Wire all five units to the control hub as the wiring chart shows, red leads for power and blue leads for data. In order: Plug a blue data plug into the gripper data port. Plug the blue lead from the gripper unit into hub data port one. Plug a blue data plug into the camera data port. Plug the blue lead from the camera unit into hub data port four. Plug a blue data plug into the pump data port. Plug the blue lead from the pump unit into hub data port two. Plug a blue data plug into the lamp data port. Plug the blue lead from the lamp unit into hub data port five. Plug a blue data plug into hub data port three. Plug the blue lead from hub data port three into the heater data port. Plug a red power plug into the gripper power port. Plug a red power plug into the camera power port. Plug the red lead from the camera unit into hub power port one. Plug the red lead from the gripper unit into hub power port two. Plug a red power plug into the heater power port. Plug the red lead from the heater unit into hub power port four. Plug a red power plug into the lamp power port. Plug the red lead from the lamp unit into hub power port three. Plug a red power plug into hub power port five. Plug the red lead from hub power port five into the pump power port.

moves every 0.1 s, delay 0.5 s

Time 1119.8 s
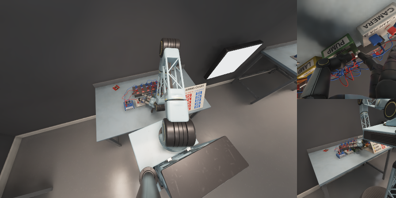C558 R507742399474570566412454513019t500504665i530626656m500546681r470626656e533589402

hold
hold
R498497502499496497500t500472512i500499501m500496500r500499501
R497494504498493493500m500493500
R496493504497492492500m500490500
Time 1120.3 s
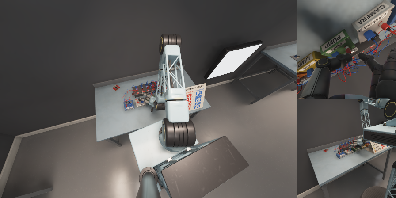C558 R507736398474570566412455513020t500504664i530626656m500548679r470626656e532582400

R496494504497492493500m500489500
R496494504497492493500m500489500
R497494503497492492500m500488500e483478491
R496495503497492492500m500488500
R495496503496493492500t500502500m500496499
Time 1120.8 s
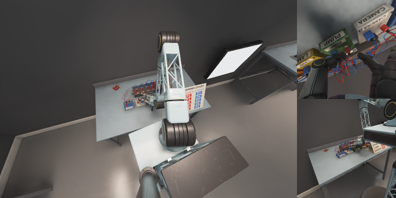C558 R506735399474573563409460508036t500484673i530625657m500543678r470625657e529578399

R495496503496493492500t500513497i500497502m500485495r500497502
R496496502497492492500t500499501i500499500m500497500r500499500
R498497502497492493500t500501500m500496500
R500499503497492493500t500493501i500503497m500502502r500503497
R501499503497492492500i500503497r500503497
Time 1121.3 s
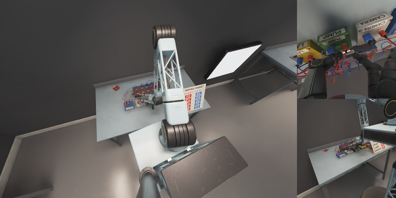C558 R504734401475580555404473495026t500477675i530625657m500526678r470625657e520568394

R499500501497492492500i500503497r500506495
R499500500497493492500i500503497
R500500501497493492500i500503497
R500500501497493493500
R499500500497493493500i500505496
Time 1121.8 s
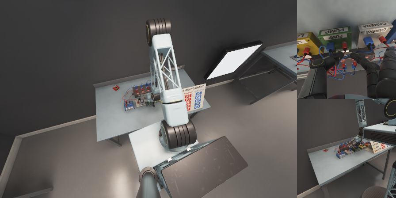C558 R503733402479586547403486482019t500479675i530619662m500521677r470619662e512560388

R499500500498495495500
hold
Ri500505496
Ri500504496
hold
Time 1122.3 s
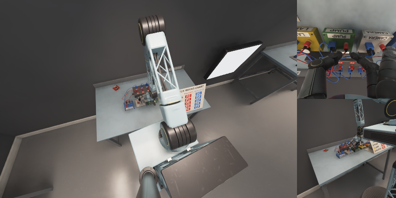C558 R503733402485590540405498469022t500476676i530616665m500521678r470624657e504556383

Ri500504496
hold
hold
R500501500
R500502500
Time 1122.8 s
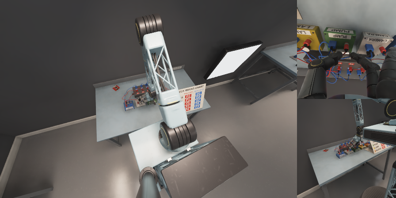C558 R503733402487591538406501466022t500476676i530621660m500521678r470625657e501555381

R500504500
R500504500
R500505500
R501505501
R501504501
R500503501
R500502500
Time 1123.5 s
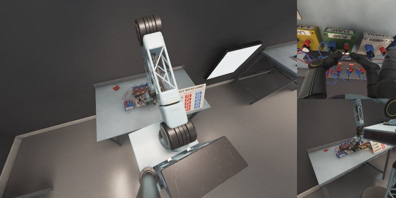C558 R503734402487591538406501466022t500476676i530621660m500521678r470625657e500556382

R500502500
hold
hold
hold
hold
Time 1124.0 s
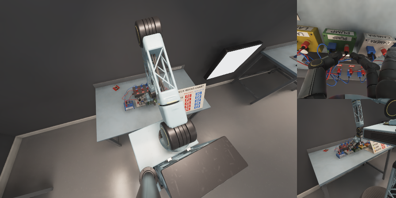C558 R503736403487591538406501466022t500476676i530621660m500521678r470625657e500558383

hold
Rt500503500i500503497m500497500
R499499501t500504500m500496500
Rm500496500
Rt500504500i500504496m500496500
Rt500504500m500496500
R500500499t500504500m500496500
Rt500504500m500496500
R500501499t500504500m500496500
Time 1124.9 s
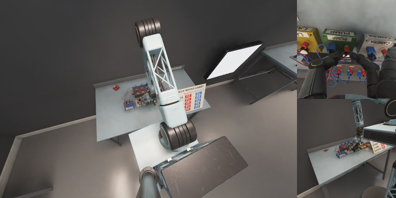C558 R503737403487591538406501466018t500478675i530621661m500519678r470625657e500558384

R501502499t500504500m500496500
R501502499t500504500m500501500
R501502499t500503499i500504496m500495498
R500503499t500505498i500502498m500491497r500497502
R500504499t500504498i500501499m500491497r500496504
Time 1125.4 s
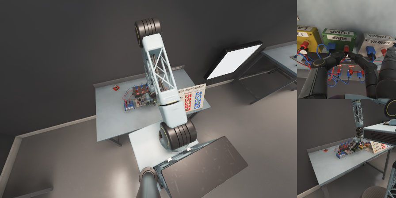C558 R502737403487591538406501466009t500482676i530620661m500514678r470625657e499558384

R500504499i500500499r500495504
R501504499i500501499r500493505
R501505500i500501499r500495504
R501506500r500495504
R500506500
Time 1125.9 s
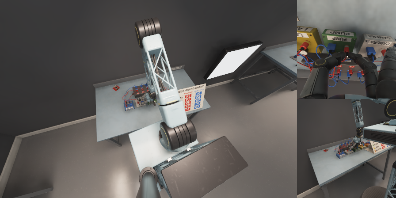C558 R503737403487591539406501466004t500486676i530619662m500513678r470624658e499559384

R500506500
hold
R501505500
hold
R500505500
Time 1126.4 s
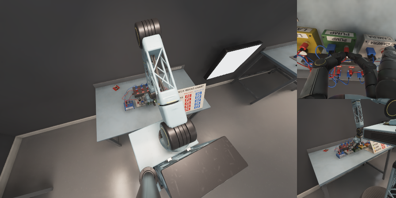C558 R503738403486591539406501466003t500486675i530615665m500512677r470616664e499560385

hold
R500505499
hold
hold
R500504499t500503499m500495498r500500499
